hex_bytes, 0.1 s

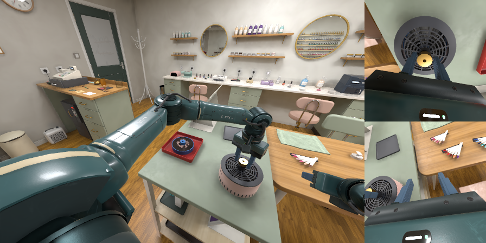R 436 355 236, 37 63 68, 88 1 -48, 62. L 256 404 356, 1 100 0, -63 0 78, 42. Base. Head 39 30. Camera 530, 0 51 86, 100 0 0

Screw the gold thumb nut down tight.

8008008008008008006EF8008008007FE8005739EC800800800800800
